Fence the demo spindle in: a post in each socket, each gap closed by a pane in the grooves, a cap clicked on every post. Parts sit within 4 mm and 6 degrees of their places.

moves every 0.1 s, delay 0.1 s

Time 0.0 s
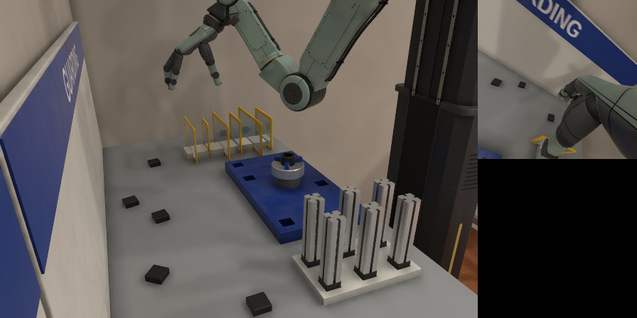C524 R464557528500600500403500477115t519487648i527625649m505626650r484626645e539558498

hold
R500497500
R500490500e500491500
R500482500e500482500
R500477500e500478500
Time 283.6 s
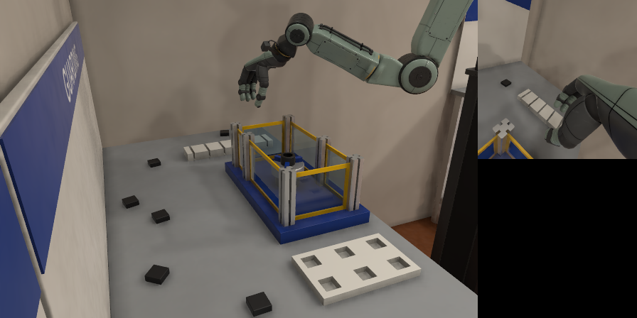C524 R504574545479598495440491579052t519521649i527592650m505592650r484592645e617553514

R486495538503484498500
R487496539503484498500
R487496538503485498500
R486495537503485499500
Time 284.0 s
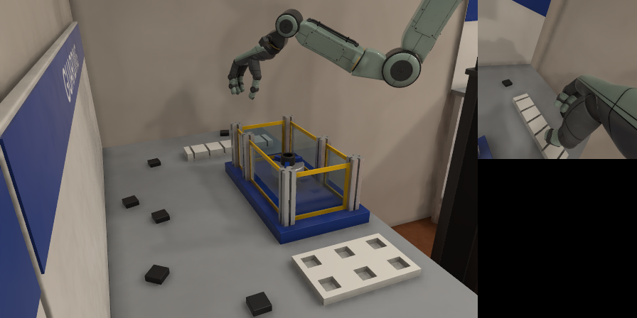C524 R498572562485599495422491562052t519521649i527592650m505592650r484593645e609549523

R485495536503485499500
R484495536502485498500
R484495537502485498500
R484496538503484498500
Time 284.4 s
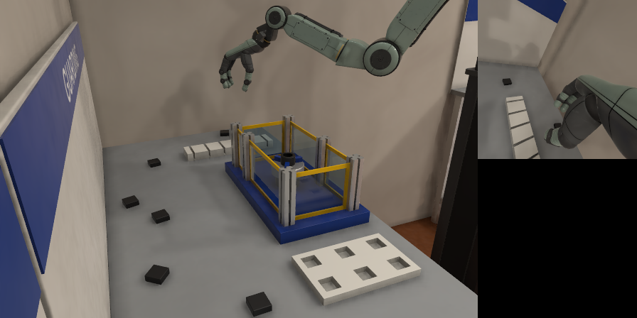C524 R491570578489599495409492542052t519521649i527592650m505592650r484593645e599542535

R485497537503484498500
R485496536503485498500
R485496535503486498500
R486496533503486499500
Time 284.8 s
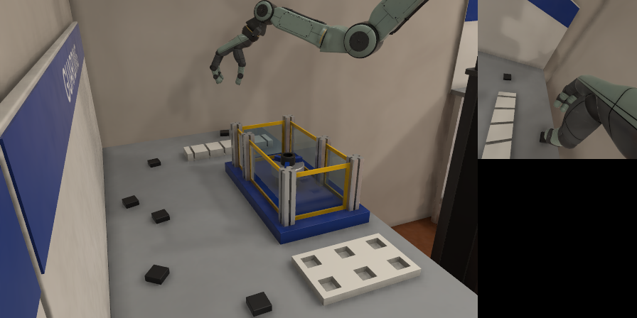C524 R486569593494600497402494521052t519521649i527592650m505592650r484593645e591533545

R487496530502487499500
R489497527502488499500
R491497522502490499500
R493497516502493499500
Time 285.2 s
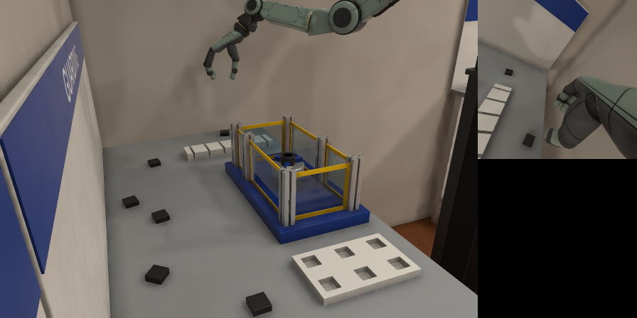C524 R480568606496600499400496501052t519521649i527592650m505592650r484593645e582517558

R496498509501496500500
R498499503
hold
hold
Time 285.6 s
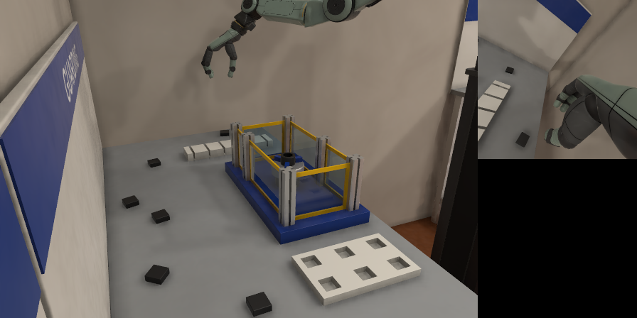C524 R479567610497600500400497496052t519521649i527592650m505592650r484593645e578509563

hold
R500502500
R500505500e500505500
R500510500e500511500
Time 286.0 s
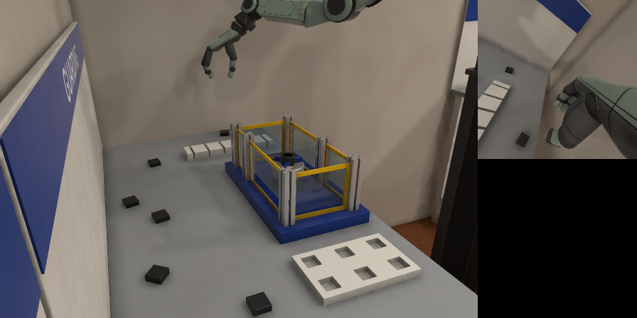C524 R479568610497600500400497496052t519521649i527592650m505592650r484593645e578509563

R500515499e500517500
R500519500e500519500
R500524500e500520500
R500525500e500520500
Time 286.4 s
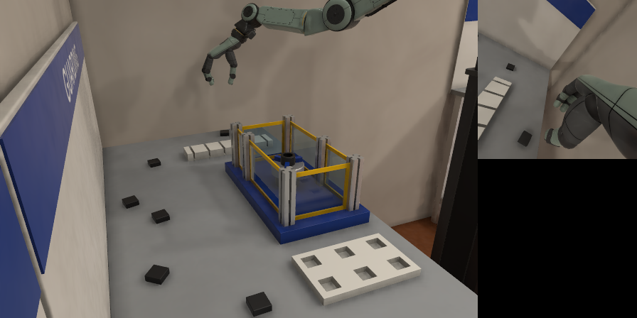C524 R479577610497600500400497496052t519521649i527592650m505592650r484593645e578517563

R500521500e500520500
R500519500e500520500
R500519500e500520500
R500520500e500520500
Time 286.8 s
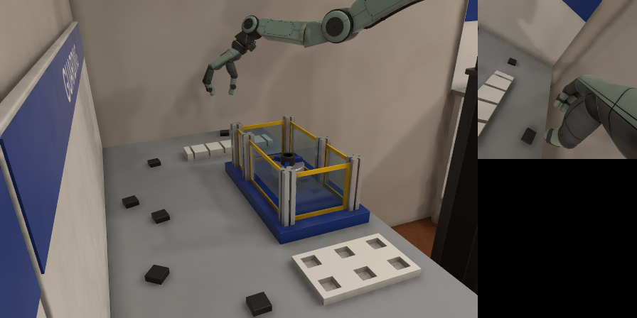C524 R479585610497600500400497496052t519521649i527592650m505592650r484593645e578524563

R500521500e500520500
R500520500e500520500
R501519499e500520500
R501516499e500519500
